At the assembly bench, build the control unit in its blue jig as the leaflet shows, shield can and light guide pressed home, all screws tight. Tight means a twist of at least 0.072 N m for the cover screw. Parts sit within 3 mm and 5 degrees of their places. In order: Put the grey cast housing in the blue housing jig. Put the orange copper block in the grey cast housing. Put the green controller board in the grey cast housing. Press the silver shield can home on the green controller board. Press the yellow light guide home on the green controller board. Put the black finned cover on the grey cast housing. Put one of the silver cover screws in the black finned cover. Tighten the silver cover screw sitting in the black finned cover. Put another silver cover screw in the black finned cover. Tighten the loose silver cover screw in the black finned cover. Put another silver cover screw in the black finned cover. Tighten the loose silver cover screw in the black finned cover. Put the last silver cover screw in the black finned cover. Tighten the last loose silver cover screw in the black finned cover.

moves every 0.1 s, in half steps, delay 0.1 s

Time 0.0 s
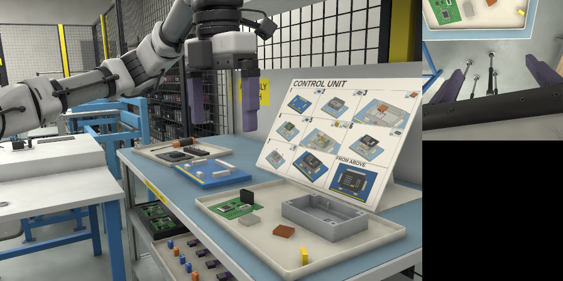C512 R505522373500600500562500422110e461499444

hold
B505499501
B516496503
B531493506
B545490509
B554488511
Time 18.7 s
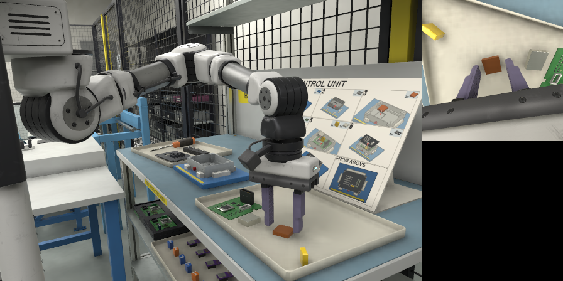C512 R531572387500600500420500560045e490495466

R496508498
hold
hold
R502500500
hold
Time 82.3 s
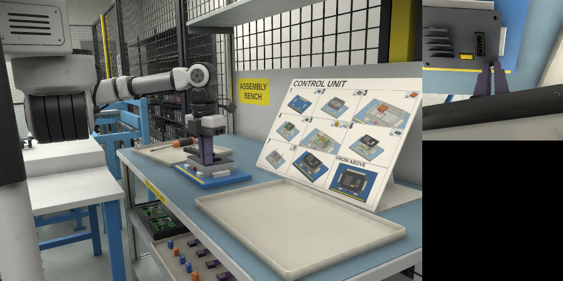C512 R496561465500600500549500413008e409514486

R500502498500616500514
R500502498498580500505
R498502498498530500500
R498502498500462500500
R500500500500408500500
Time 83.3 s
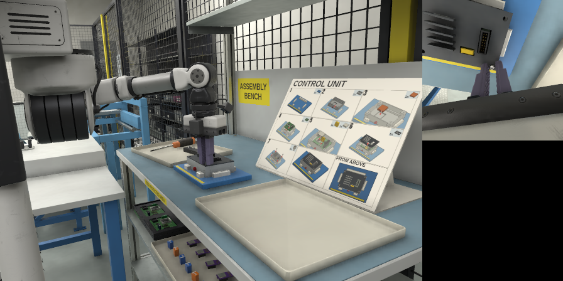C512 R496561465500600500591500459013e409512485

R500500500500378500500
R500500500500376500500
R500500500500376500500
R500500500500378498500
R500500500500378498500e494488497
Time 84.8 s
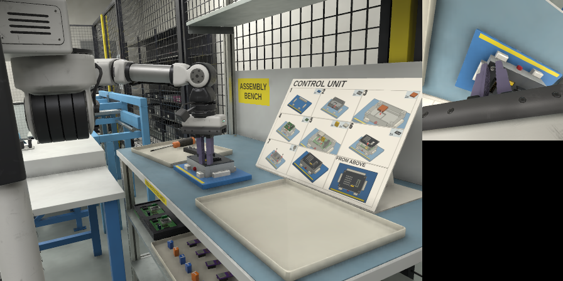C512 R496561465500600500402500519013e408495483

R500502500500378500500
R500500500500378500500e505472492
R500500500500378500500
R498500500500384500488
R498500500500420500500
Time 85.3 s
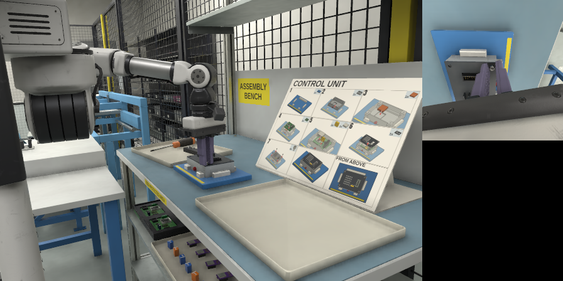C512 R496562465500600500439500421013e408486481

R500500500500462500500
R498500498498488500500
hold
hold
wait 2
R498500498500550500500e499522506
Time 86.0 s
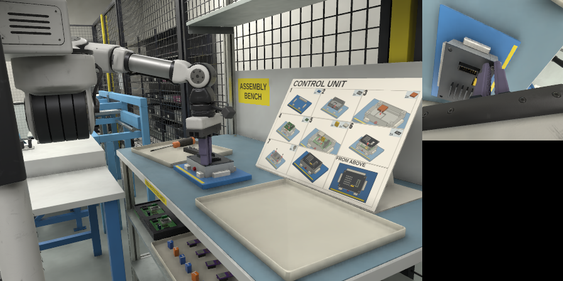C512 R496561465500600500454500411008e408485480

R498500498500600500500
R500500498500622500500
R500498498500624500500
R500498498500626500500
R502498498500626500500e501538510
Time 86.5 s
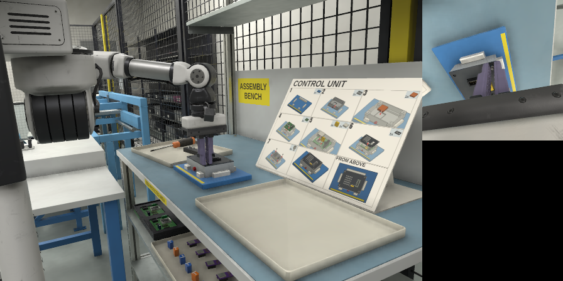C512 R496562465500600500402500481008e407493482

R502498498500624500500
R502498500500624500500
R502498500500626500500
R502498500500626500500
R502498500500624500500
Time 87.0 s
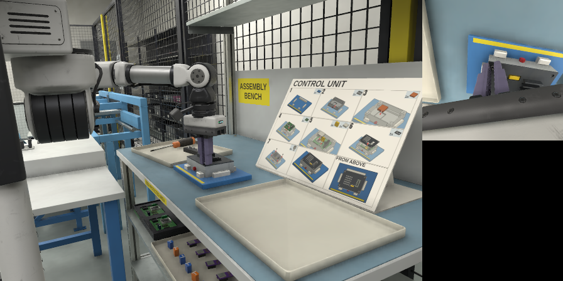C512 R496561465499600500441500581008e408500484

R502498500500624500500
R502500500500624500500
R502500500500624498500e500532504
R502500500500624498500
R500500500500624500500
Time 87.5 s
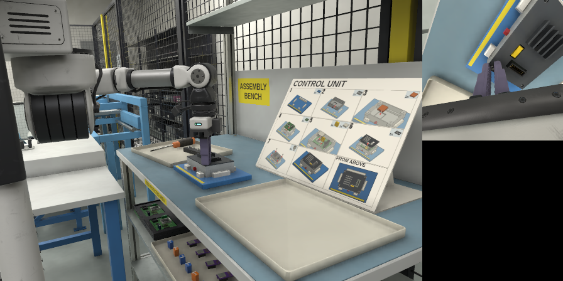C512 R496562465500600501547499588008e408507485

R500500500500624500500
R500500500500622500500
R500500498500622502500
R500500498500622502500e506520503
R498500498500622500500
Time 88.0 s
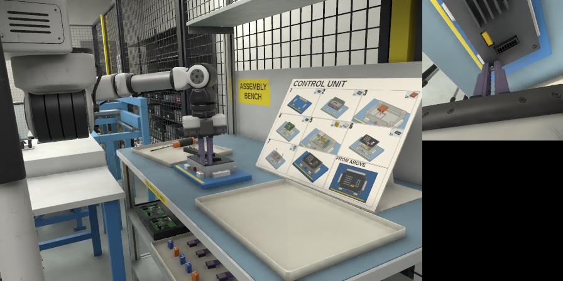C512 R496562465500600501600500495008e408511485

R498500498498622500500
R500498498500624500500
R502498498500624500500
R502498498500622500500
R502498498500614500514
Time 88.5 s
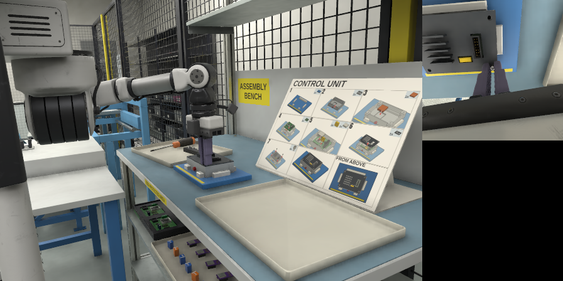C512 R496562465500600500539500408008e409515486

R502500498500580500504
R502500498500532500500
R502500500500464500500
R500498500500408500500e500492500
R500498500500382500500
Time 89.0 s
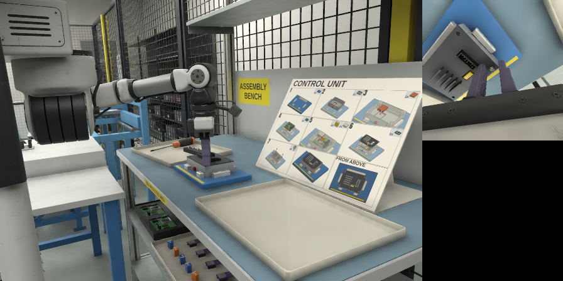C512 R496562465500600500514500401012e409515486

R500500500500376500500
R498502500500376500500
R498502500500378500500e496494500
R500500500500378500500
R500500500500378500500
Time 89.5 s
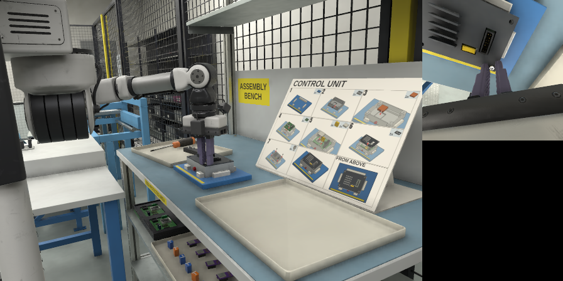C512 R496561465500600500595500470012e409512486

R500500500500378500500
R500500500500378500500
R500500500500376498500
R498500500500376498500
R498500500500378500500
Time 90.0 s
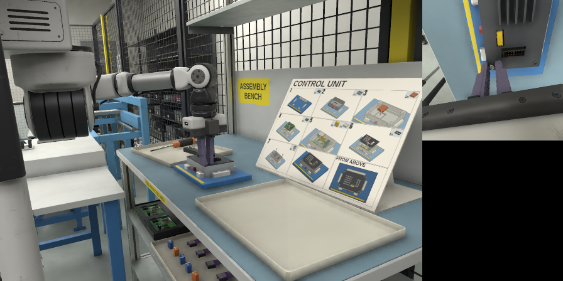C512 R496562465500600501568499573012e408507485

R500498500498378500500
R502498500500378500500
R500500500500378500500
R500500498500378500500
R500500500500378500500
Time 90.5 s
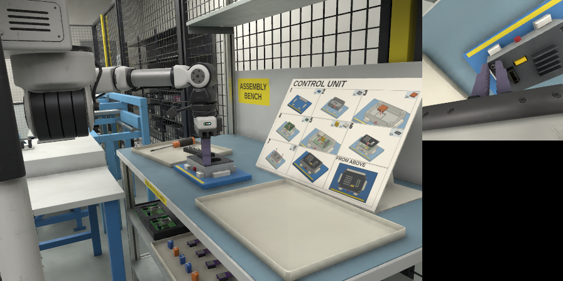C512 R496562465499600500464500593012e408501484

R500498500500378500500
R500500500500378500500
R500500500500378500500
R500500500500376500500e501476492
R500500500500376500500
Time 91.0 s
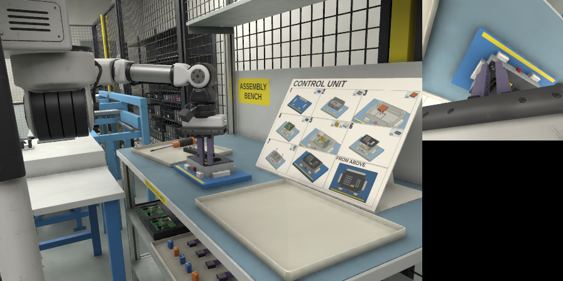C512 R496561465500600499400500508012e408494483

R500500500500378500500
R500498500500378500500
R500500500500384500488e503472492
R500500500500422500500
R500500500500462500500
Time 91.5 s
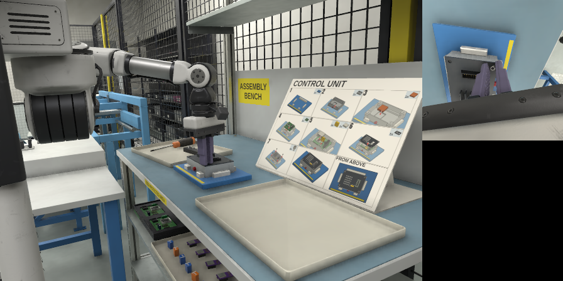C512 R496561465500600500445500416010e408487481

R500500500
R500500500500496500500
hold
hold
hold
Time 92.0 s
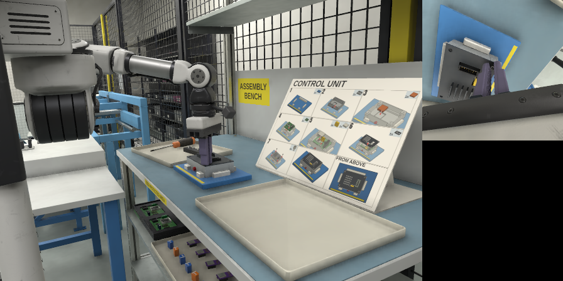C512 R496561465500600500454500411008e408486480

hold
R500500500500550500500
R500500500500600500500
R500500500500622500500
R500500500500622500500e499538510
R500500500500622500500
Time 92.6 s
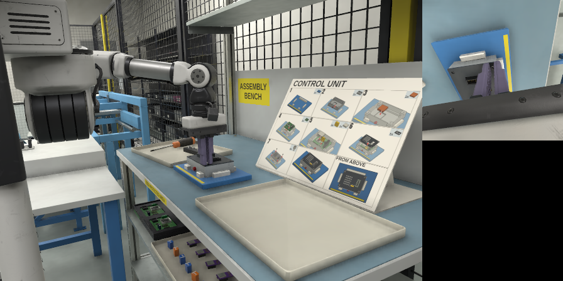C512 R496561465500600500404500471008e408493482

R502500502500622500500
R502500502500622500500
R500500500500622500500
R502500500500624498500
R502500500500624500500
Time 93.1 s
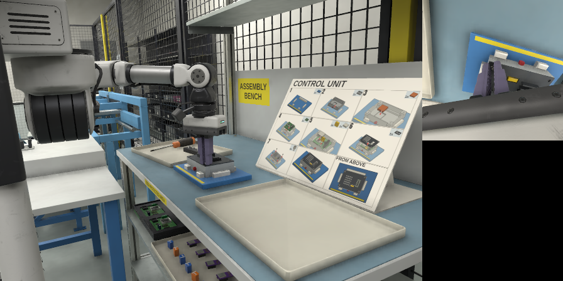C512 R496561465499600500433499574008e408500484

R502500500500622500500e499530506
R502502498500622500500
R502500498498622498500
R502500498498622500500
R502500498498622500500
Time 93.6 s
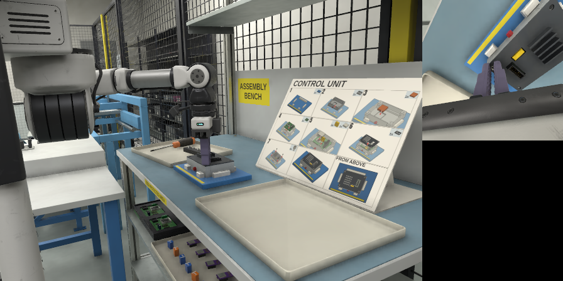C512 R496562465500600501537500593008e408506485

R502502498500624500500
R502502496498624500500
R502502496498622500500
R502502496498622500500e504526502
R502500496498622500500
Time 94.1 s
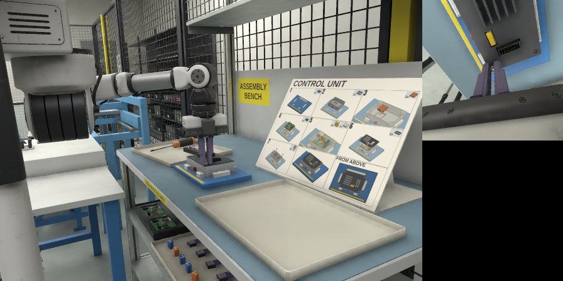C512 R496562465500600501600500506008e408511485

R500502496498622500500
R500502496498624500500
R500502496498624500500
R500502496500622500500
R500502496500622500500
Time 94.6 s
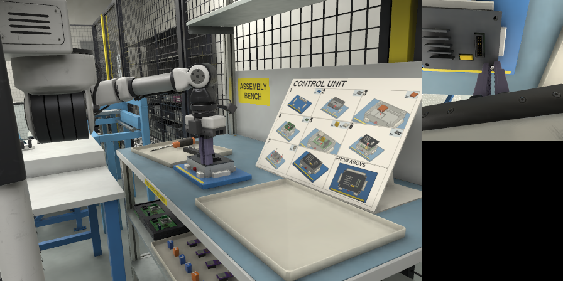C512 R496562465501600500549500413008e409514486

R498502496500616502514e504516502
R498502496500580502505
R498502496498530500500
R498502498498464500500
R498502498500408500500
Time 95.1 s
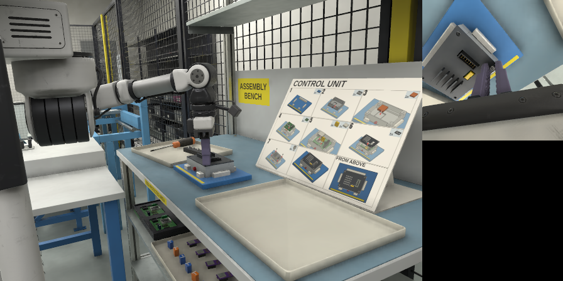C512 R496562465501600500505500400022e409517486

R500500500500382500500
R500500500500378500500e500490500
R498500502498378500500
R498500500500376500500
R500502500500376500500
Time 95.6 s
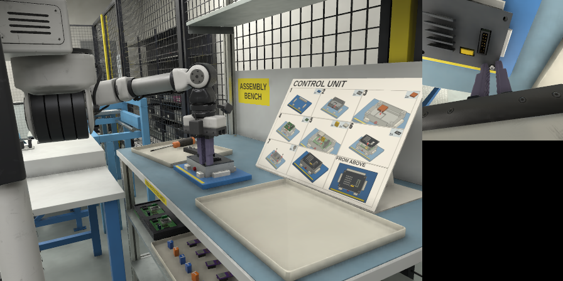C512 R496562465500600500591500459013e408513485

R502500500500378500500
R500498502500378500500
R500498500500378500500
R500500500500378500500e496492500
R500500500500378498500
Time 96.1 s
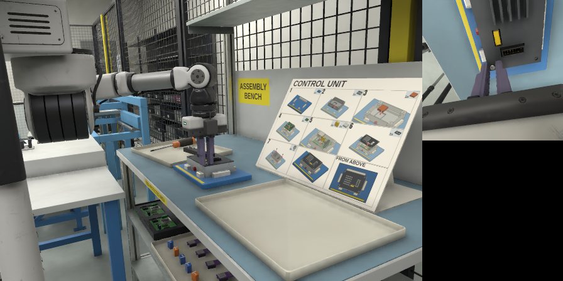C512 R496562465500600501576500564013e408508485

R500500500500378498500
R500500500500378500500
R500500500500376500500
R500498498500376500500
R500498498500378500500
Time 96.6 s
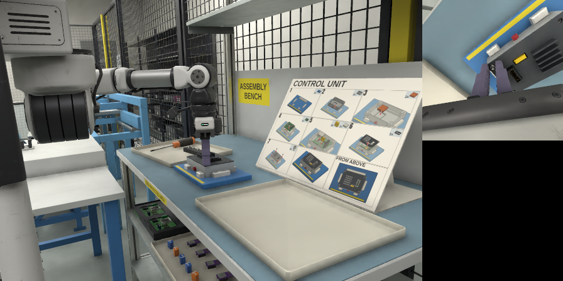C512 R496562465499600500474500597013e408503484

R500500500500378500500
R500500500500378500500e500480496
R500500500500378500500
R500500500500378498500
R500500500500378500500
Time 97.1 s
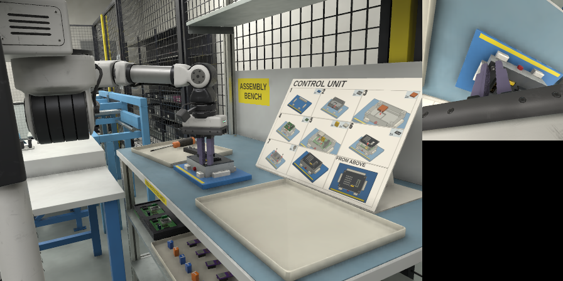C512 R496562465500600500402500519013e408496483

R500500500500378500500e501474494
R500500500500378500500
R500500500500378500500
R500500500500384500488
R500500500500420500500e502484496
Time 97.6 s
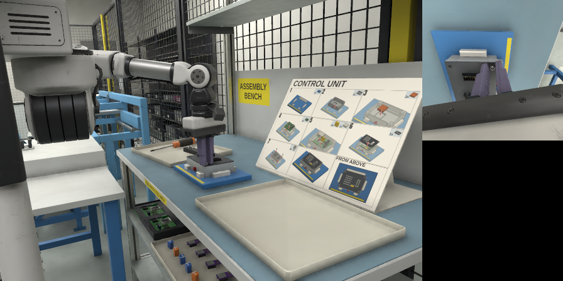C512 R496562465500600500439500421013e408488481

R500500500500462500500
R500500500500488500500
R500500500500496500500
hold
hold
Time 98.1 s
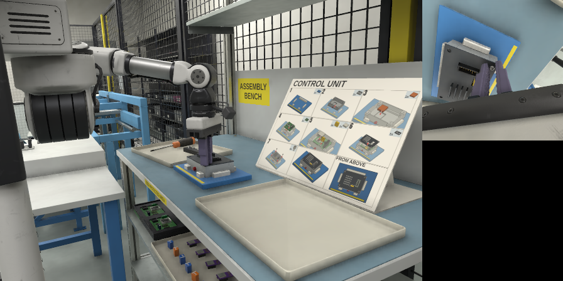C512 R496562465500600500454500411008e408488481

hold
hold
R500500500500550500500
R500500500500600500500
R500500500500620500500
R502500502500622500500
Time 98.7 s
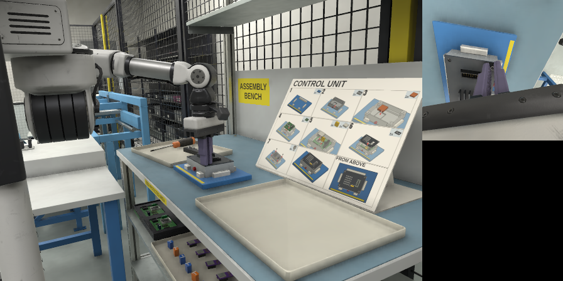C512 R496562465500600500419500441007e408491482

R502500502500624500500e501534508
R502500500500622500500
R502500500500622500500
R502500500500622500500
R502500500500622500500
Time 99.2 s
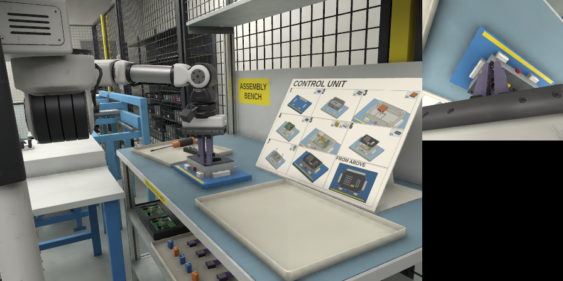C512 R496562465499600500412499548007e408499484

R502500500500622500500
R502500500498624500500e497530506
R502500500498624500500
R502502500500622498500
R502502500500622498500
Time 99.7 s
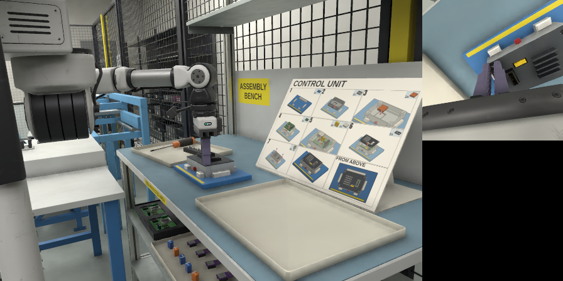C512 R496562465499600500505500600007e408505485

R502500498500622500500
R502500498500622500500e506524503
R502500498498622500500
R500500498498622500500
R500500498500624500500
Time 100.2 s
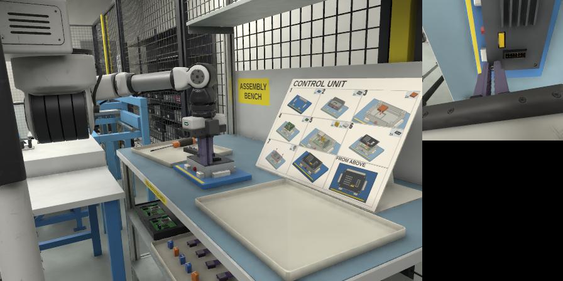C512 R496562465500600500592500539007e408511485

R500500498500624500500
R500500498500622500500
R500500498500622500500
R500500498500622500500e504520502
R500500498500622502500
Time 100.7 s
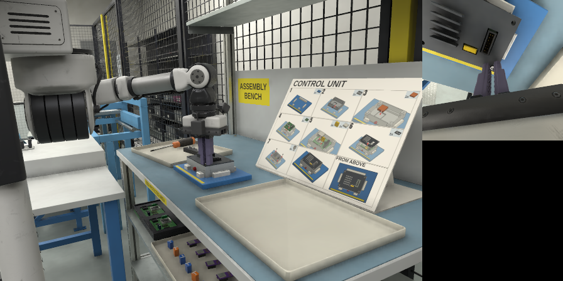C512 R496562465501600500575500434007e409514485

R500500498500622502500
R500500498500616500515
R500500500500580500505
hold
R500500500500464500500
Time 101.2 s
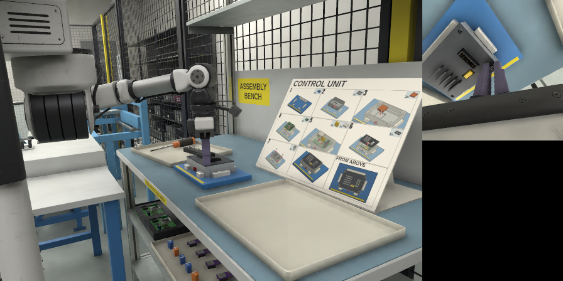C512 R496562465500600500494500400007e409516486

R500500498500408500500
R498502498500382500500e498494500
R500500500500378500500
R500500502500376500500
R498500502500376500500
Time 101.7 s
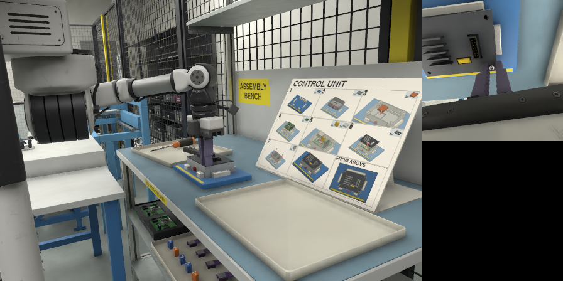C512 R496562465500600500572500431012e409514486

R498500500500378500500
R500500500500378500500
R500500500500378500500e496490500
R500500500500378498500
R500500500500378498500
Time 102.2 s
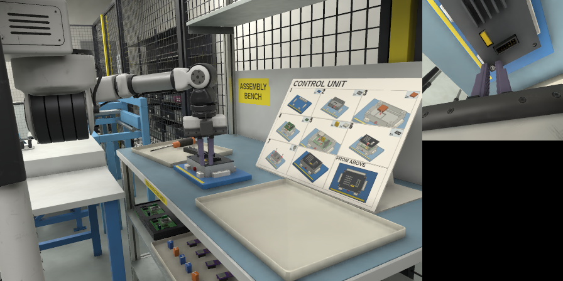C512 R496562465500600501593500535012e408510485

R500500500500376500500
R500500500500376500500
R502500500500378500500
R500498500500378500500e500484498
R500498500500378498500
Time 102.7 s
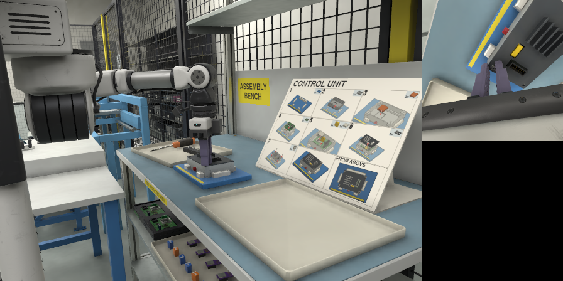C512 R496562465499600500508500600012e408504485

R500500500500378498500
R500500500500378500500
R500500498500378500500
R500500498500378500500e502478496
R500500500500378500500
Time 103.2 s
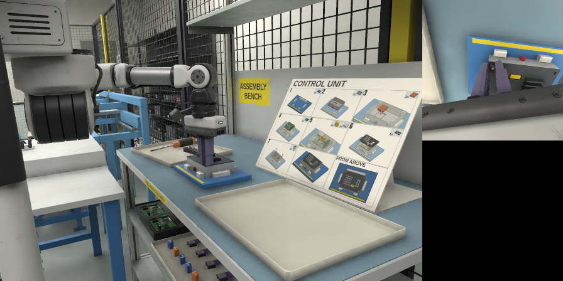C512 R496562465500600500414500551012e408498484

R500500500500376500500
R500500500500376500500
R500500500500378500500e501476494
R500500500500378500500
R500500500500384500488
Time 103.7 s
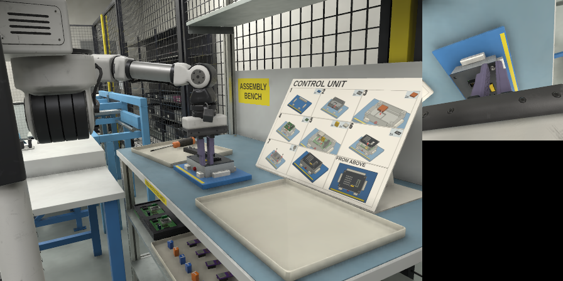C512 R496562465500600500417500444012e408491482

R500498500500422500500
R498498500500462500500
hold
R500500500500496500500
hold
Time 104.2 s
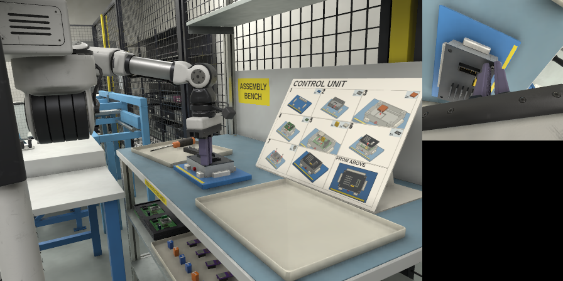C512 R496562465500600500454500411008e408488481

hold
hold
hold
R498500500500544500500
R498500502500588500500e495530508
R500500502500606500500
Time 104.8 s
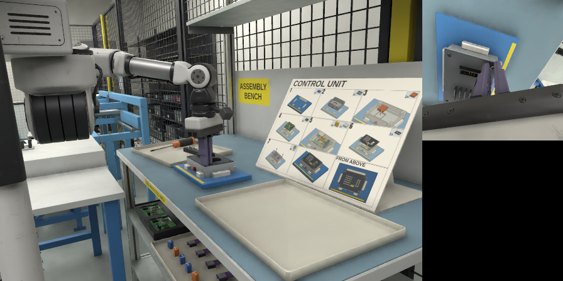C512 R496562465500600500429500430008e408491482

R500500502500606500500
R500500500500608500500
R500500500500608500500
R500500500500606500500
R500500500500606500500
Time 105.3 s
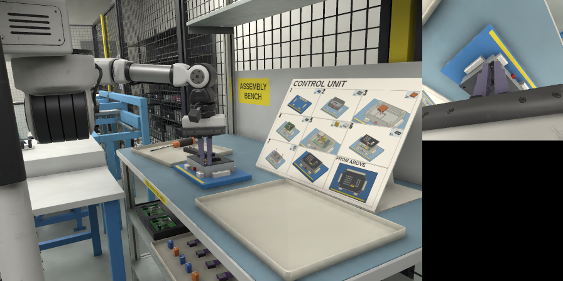C512 R496562465500600500402500520008e407497483

R500500500500608500500e499530506
R500500498500608500500
R500502498500606500500
R500502498500606500500
R502502498500608500500
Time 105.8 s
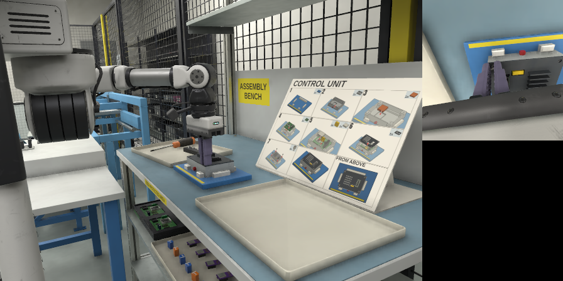C512 R496562465500600500462500592008e407503484

R502502498500608500500
R502502498500608500500
R502502498500608500500e506522503
R502502498498608500500
R500500500500490500500
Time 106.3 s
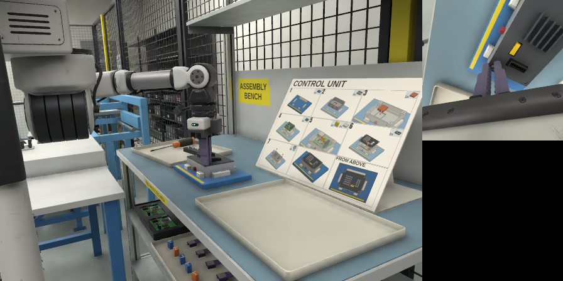C512 R496562465500600501556499583008e408508485

hold
hold
hold
hold
R500500500500546500500
R500500500500592500500
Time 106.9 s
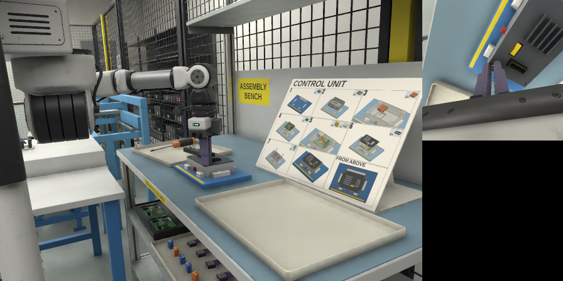C512 R496562465500600501538499593007e408507485

R500500500500606500500
R500500500500600502500
R500500500500584502500
R502500500500568500500
R500500500500548500500
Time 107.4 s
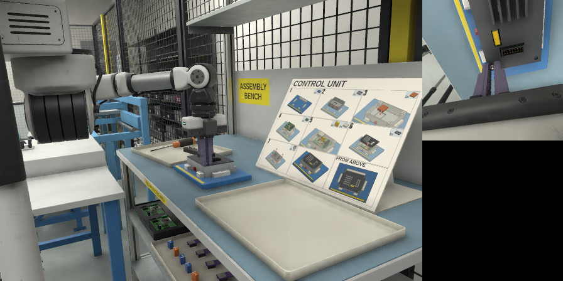C512 R496562465500600501595500532007e408510485

R500500500500530500514
R500500500500516500506
hold
hold
hold
